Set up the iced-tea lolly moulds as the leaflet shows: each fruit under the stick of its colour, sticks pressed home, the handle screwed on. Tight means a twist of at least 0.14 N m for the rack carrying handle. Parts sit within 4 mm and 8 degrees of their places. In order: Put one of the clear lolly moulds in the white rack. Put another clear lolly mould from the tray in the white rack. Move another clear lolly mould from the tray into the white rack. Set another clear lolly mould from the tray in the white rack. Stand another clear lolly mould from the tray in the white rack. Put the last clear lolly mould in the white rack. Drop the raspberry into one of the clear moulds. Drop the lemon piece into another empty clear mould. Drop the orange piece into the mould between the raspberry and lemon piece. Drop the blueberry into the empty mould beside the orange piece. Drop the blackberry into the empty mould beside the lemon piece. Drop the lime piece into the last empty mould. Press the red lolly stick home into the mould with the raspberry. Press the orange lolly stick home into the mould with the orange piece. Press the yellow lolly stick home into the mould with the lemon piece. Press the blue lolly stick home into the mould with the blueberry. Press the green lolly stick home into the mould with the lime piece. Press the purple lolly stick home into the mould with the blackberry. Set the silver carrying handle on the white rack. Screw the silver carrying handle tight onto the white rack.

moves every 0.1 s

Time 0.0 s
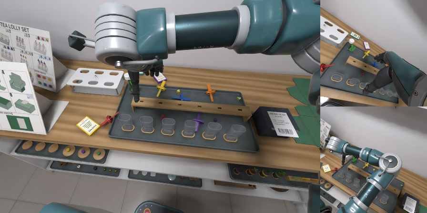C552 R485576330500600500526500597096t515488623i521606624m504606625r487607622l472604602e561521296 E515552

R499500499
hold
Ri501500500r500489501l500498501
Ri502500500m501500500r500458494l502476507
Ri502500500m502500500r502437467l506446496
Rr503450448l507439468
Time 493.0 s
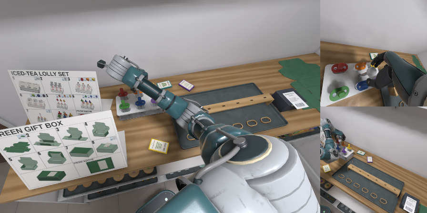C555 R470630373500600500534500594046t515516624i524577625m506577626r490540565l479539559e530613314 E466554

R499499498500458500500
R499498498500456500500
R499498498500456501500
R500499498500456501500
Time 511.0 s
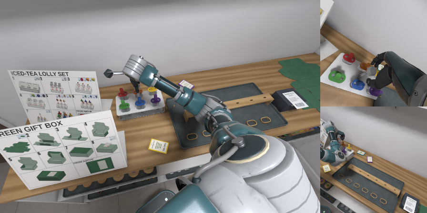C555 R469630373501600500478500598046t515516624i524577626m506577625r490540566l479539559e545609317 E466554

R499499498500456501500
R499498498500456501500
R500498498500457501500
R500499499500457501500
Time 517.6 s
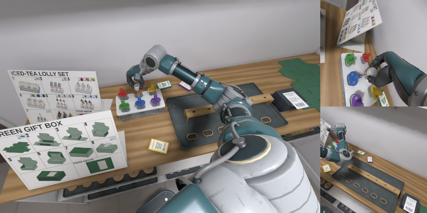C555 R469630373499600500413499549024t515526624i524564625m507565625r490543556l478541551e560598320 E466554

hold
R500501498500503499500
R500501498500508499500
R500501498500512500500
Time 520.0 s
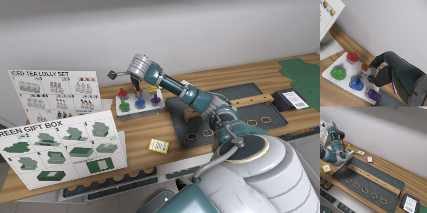C555 R469630373499600501472499596024t515526624i525564626m507566625r489543556l478541551e550606317 E466554

hold
R500501497500503499500
R500501497500508499500
R500501497499512500500
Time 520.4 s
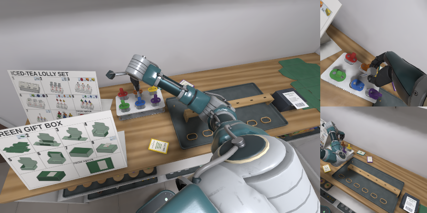C555 R469630373500600501479499598024t515526624i525564626m507566625r489543556l478541551e549607317 E466554

R500502498499516500500
R501502498500517499500
R501502497500517499500
R501502497500515499500
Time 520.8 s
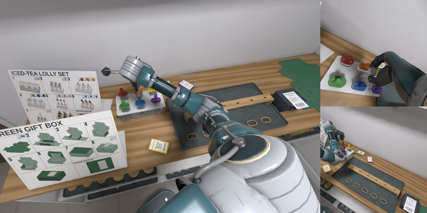C555 R469630373499600501502499600024t513526624i525564626m507566625r489543556l478541551e543609317 E466554

R501501497499511499500t506512497
R501501497499506499500
hold
hold
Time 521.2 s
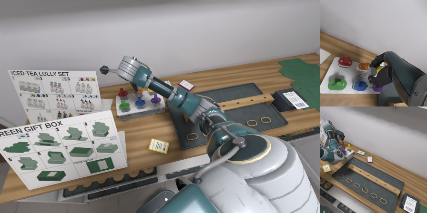C555 R469630373500600501509500600024t513526624i525564626m507566625r489543556l478541551e540610316 E466554

Rt507515496i497489496m499491497
R501501497500501499500t508518495i497487495m499489496
R501501497500503499500t508519494
R501502497499504500500
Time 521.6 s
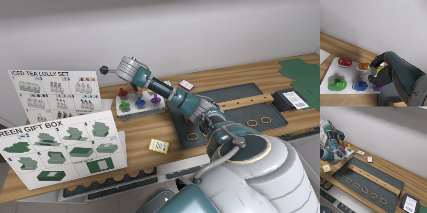C555 R469630373500600501511499599023t514527624i525564625m507566625r490543556l478541551e540610316 E466554

R501502497499506500500
R501501497500508499500e494499501
R501502497500509499500
R501502498499508499500
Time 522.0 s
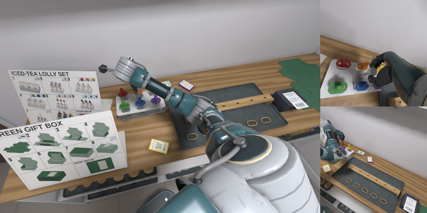C555 R469630373500600501520499598023t514527624i525564625m507566625r489543556l478541551e538610317 E466554

R501502498499507499500
R501502497499506499500
hold
Rt509519495
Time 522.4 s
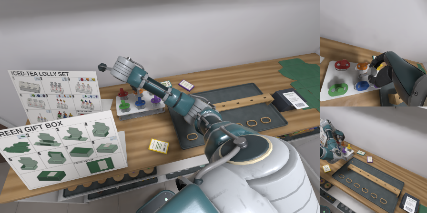C555 R469630373500600501526500597023t514526624i525564625m507566625r489543556l478541551e536610317 E466554

hold
hold
R501501497500503500500
R501501497500506500500
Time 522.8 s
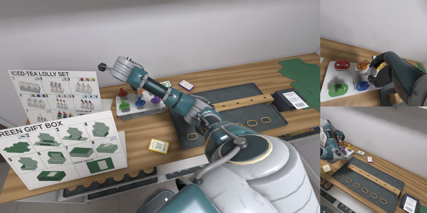C555 R469630373499600501528499596023t514526624i525564625m507566625r489543556l478541551e535610317 E466554

R501501497499509499500
R501501497499511499500
R501501497499512499500t510519494i496486495
R501501497500512499500
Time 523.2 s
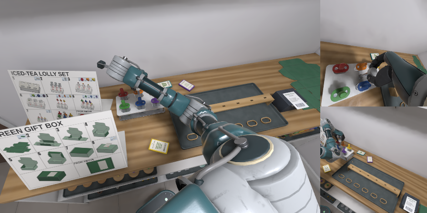C555 R469630373500600500541500591022t519527624i524562625m507566625r489543556l478541551e532611316 E466554

R502501496500510499500
R503501496499508500500t503518495i497489497m499488496
hold
R502501496499502499500t498516495
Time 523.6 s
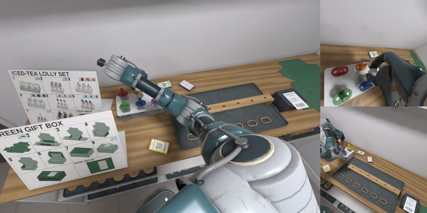C555 R470630373499600501548500587018t523529624i523560625m506565625r489543556l478541551e529611316 E466554

Rt497516495i498492497
hold
R503502497t496516495i499493497
R503502498
Rt495516495
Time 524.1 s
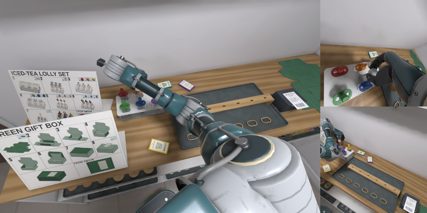C555 R469630373500600501549500587018t522529624i523559624m506565625r489543556l478541551e529611316 E466554

R502502498
R503502498t493516495
R503501498
R503501498
